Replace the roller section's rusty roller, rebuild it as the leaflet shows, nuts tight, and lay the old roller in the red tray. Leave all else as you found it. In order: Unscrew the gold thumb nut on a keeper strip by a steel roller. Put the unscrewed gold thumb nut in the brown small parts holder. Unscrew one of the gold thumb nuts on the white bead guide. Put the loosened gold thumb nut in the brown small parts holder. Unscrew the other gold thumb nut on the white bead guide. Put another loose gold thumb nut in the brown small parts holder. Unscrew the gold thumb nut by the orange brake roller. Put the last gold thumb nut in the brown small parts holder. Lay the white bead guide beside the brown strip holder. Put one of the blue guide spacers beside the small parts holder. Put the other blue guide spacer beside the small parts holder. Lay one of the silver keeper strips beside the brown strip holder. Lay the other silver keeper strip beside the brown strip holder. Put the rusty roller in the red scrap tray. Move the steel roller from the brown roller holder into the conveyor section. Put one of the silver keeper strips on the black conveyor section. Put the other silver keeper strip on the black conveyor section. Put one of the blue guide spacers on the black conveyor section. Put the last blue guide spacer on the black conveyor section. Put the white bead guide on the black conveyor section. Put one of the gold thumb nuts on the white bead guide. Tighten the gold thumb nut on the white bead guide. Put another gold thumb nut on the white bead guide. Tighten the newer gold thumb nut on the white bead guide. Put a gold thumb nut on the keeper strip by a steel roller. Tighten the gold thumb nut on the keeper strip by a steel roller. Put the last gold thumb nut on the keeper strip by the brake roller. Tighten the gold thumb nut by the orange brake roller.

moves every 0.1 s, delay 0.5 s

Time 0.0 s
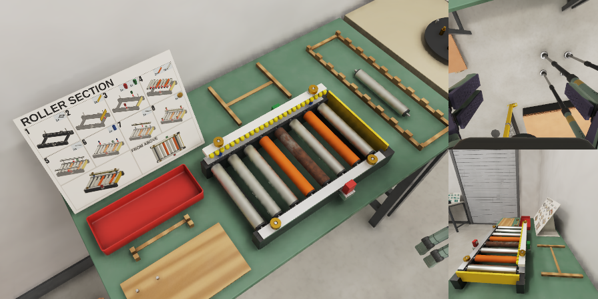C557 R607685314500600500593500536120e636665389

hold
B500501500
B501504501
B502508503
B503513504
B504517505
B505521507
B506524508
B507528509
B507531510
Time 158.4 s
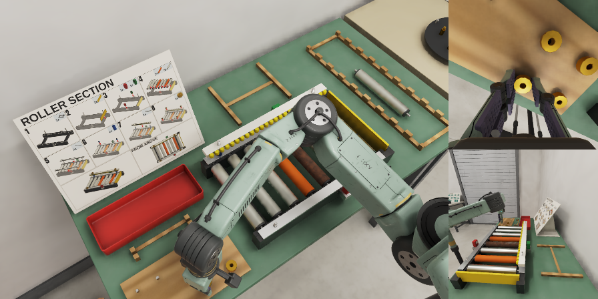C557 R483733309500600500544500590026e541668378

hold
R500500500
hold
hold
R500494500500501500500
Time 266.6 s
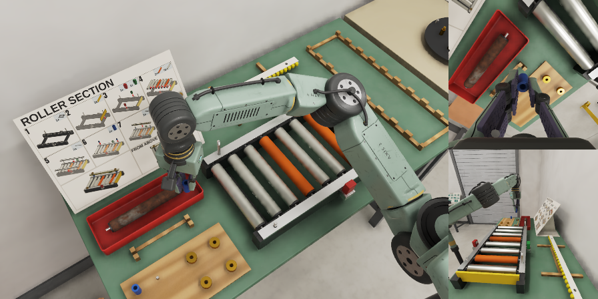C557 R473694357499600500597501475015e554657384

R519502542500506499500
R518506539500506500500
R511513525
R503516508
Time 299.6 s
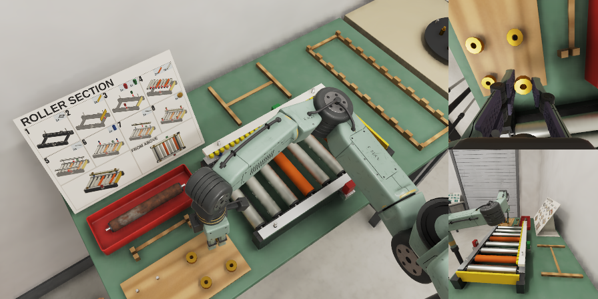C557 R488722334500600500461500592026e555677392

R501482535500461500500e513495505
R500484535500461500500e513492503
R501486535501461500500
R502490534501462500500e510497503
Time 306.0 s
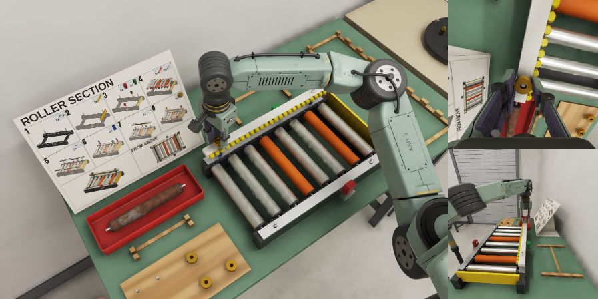C557 R490707394500600500565500424026e579659396

hold
R500500499500499500514
R500500499500499500510
hold
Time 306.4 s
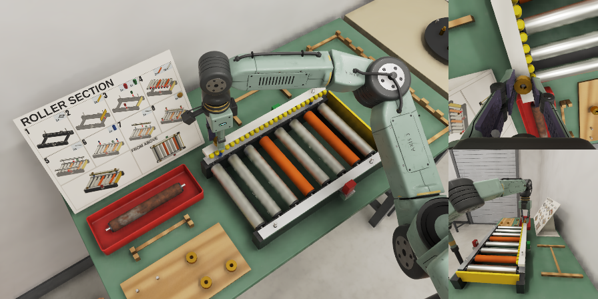C557 R490707393500600500532500405026e580656394

hold
R500500501500498500500
R500499500500487500500
R500499500500474500500
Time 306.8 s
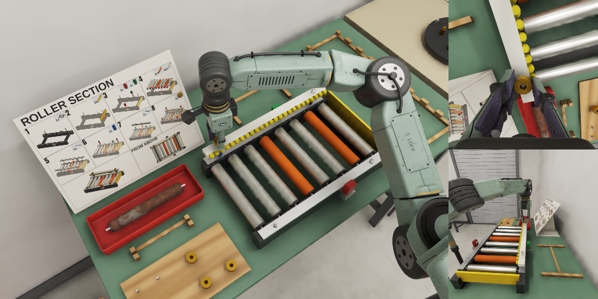C557 R490707393500600500532500405029e580656394

R500500500500461500500e499509504
R500501500500452500500
R500500500500448500500e497512505
R500500500500447499500
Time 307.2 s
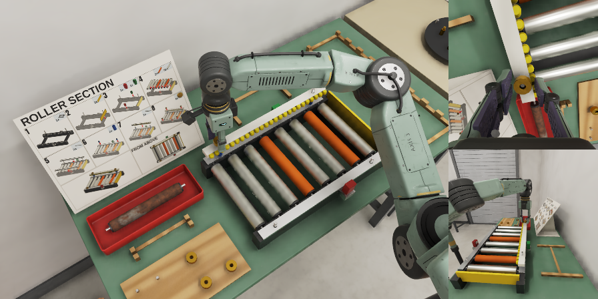C557 R490707393500600500536500407036e580656395

R500500500500447499500e497511504
R500500500500447500500
R500501500500446500500e498510503
R500501500500446500500
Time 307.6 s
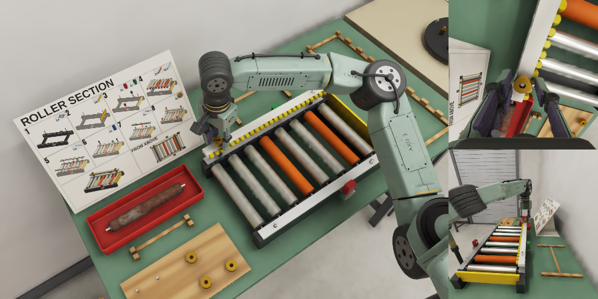C557 R490707393500600500584500446036e579660396

R500500500500446500500e497509502
R500500500500446499500
R500500500500447499500e497505501
R500500500500446500500e501495499
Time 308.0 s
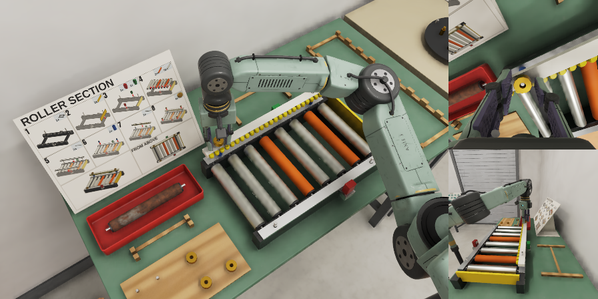C557 R490707393500600500597500523036e578666398

R500500500500447500500e502496499
R500500500500446500500
R499500500500446500500e500501500
R500500500500447500500e502494499
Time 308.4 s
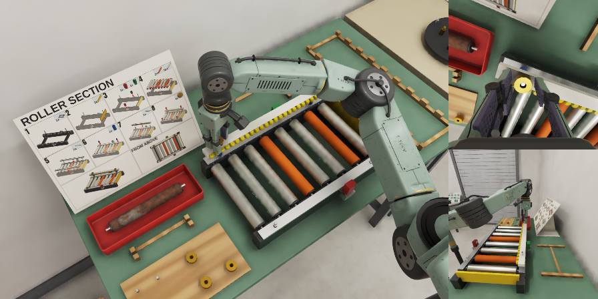C557 R490707393500600500549500587036e577670399

R501499500500446500500e501499500
R500500500500446500500
R500501500500447500500e500497499
R500501500500446500500e502493498
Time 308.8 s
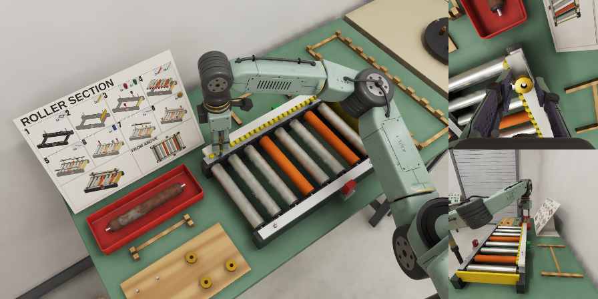C557 R490707393500600500470500595036e577671400

R501499500500447500500
R500500500500446500500e498505501
R499501500500447500500e501494499
R500500500500446500500e501496500
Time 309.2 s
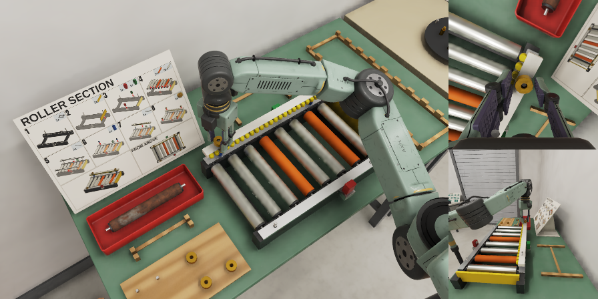C557 R490707393500600500410500543036e577671400

R500499500500447500500
R500501500500449500500e498508502
R500500500500457500500
R500499500500468500500
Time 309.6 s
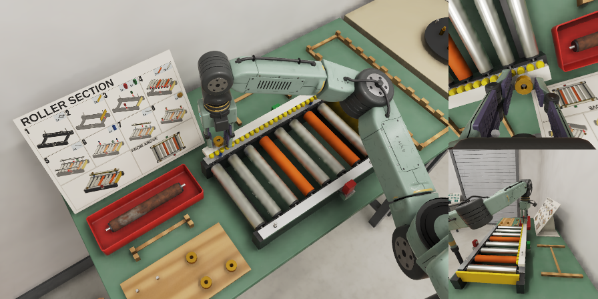C557 R490707393500600500407500464036e577671399

R500500500500483500500
R500501500500495500500
hold
R500500500500500500480
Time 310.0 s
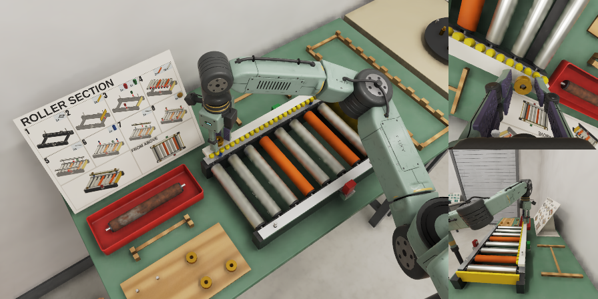C557 R490707393500600500460500409036e577671400

hold
hold
hold
hold
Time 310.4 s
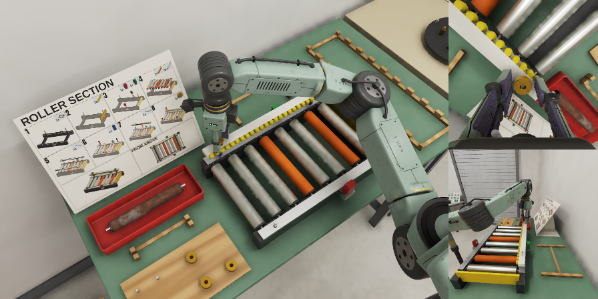C557 R490707393500600500481500402036e576673400

hold
hold
hold
hold
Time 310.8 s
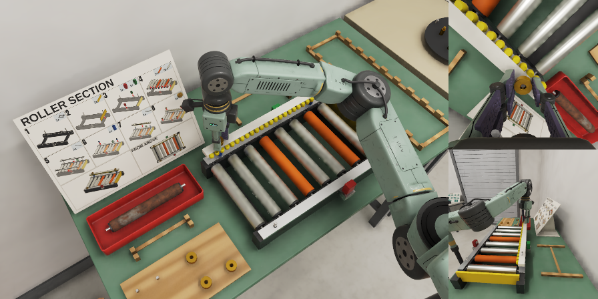C557 R490707393500600500481500402027e576673400

hold
R500500500500512500500e501495499
R500500500500525500500
R500500500500536500500
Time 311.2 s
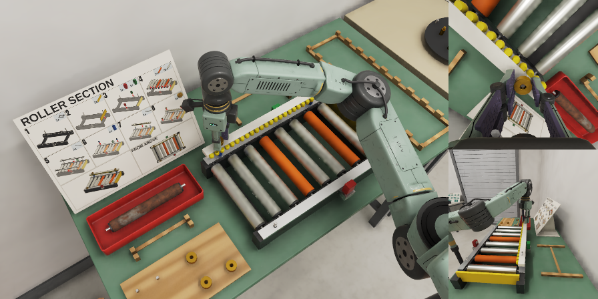C557 R490707393500600500481500402026e576673400

R500500500500546500500e502491498
R500500500500550500500
R500500500500551500500e502490497
R500500500500549500500
R500500500500550500500e502490497
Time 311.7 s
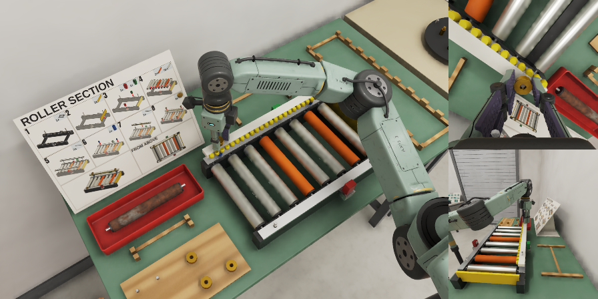C557 R490707393500600500463500407026e576672400

R500500500500549500500
R501500500500549500500e503489497
R501500500500550500500
R501500500500551500500e503488496
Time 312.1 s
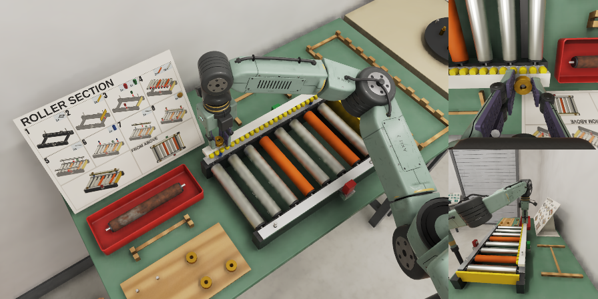C557 R490707393500600500411500455026e577668399

R501500500500550500500
R501500500500550500500
R502500500500549500500e500500500
R502500500500551499500
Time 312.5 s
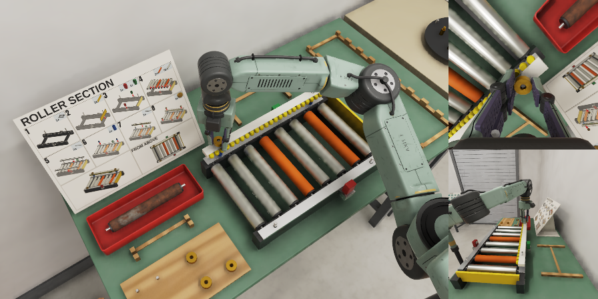C557 R490707393500600500404500528026e578664398

R502500500500550499500e500499500
R502500499500551500500e500501501
R502500499500549500500
R501500499500550499500e499502501
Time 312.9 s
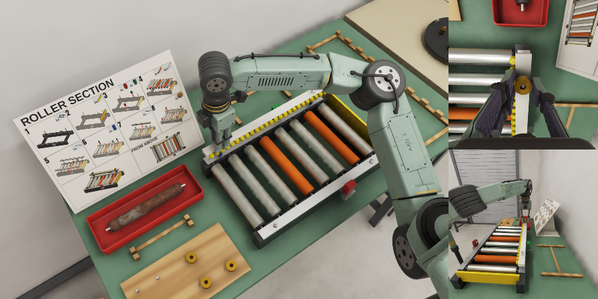C557 R490707393500600500450500587026e579660396

R501500499500550499500
R501500498500550500500
R501500498500550500500e500502500
R501500499500550500500
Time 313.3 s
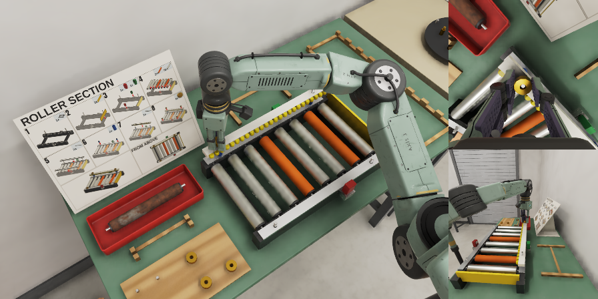C557 R490707394500600500524500597026e579660396

R501500499499549500500
R501500499499550500500e499503501
R500500499500549500500
R500500499500550500500
